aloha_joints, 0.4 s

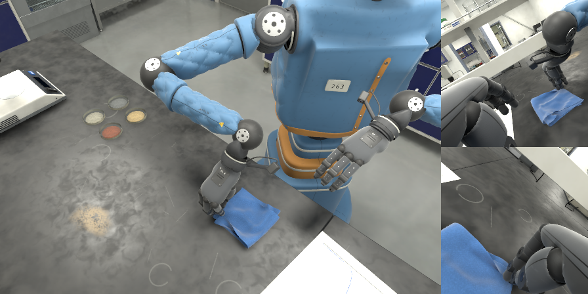R joints 55 75 -61 130 34 -94 102, 461 -407 23, 3 -2 -100, 67 -74 3, 0, tips 13 48 122, 23 45 123, 6 51 127, -13 48 121. L joints 89 18 -89 121 32 -55 72, 427 -136 132, 10 -39 -91, -62 69 -37, 75, tips 17 -1 124, 28 -92 125, 6 -92 124, -17 -92 121. Torso joints 262. Camera 870 -415 738, -66 2 -75, 4 100 -1
[1.554, 0.307, -1.552, 2.120, 0.551, -0.961, 1.260, 0.78, 0.017, -0.001, 0.124, 0.028, -0.092, 0.125, 0.006, -0.092, 0.124, -0.017, -0.092, 0.121, 0.952, 1.303, -1.065, 2.271, 0.588, -1.632, 1.773, 0.00, 0.013, 0.048, 0.122, 0.023, 0.045, 0.123, 0.006, 0.051, 0.127, -0.013, 0.048, 0.121, 0.262]

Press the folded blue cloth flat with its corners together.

[1.554, 0.307, -1.552, 2.121, 0.551, -0.962, 1.260, 0.78, 0.017, -0.001, 0.124, 0.028, -0.092, 0.125, 0.006, -0.092, 0.124, -0.017, -0.092, 0.121, 0.946, 1.292, -1.082, 2.324, 0.484, -1.699, 1.806, 0.01, 0.022, 0.080, 0.103, 0.022, 0.027, 0.113, 0.006, 0.037, 0.118, -0.013, 0.048, 0.121, 0.262]
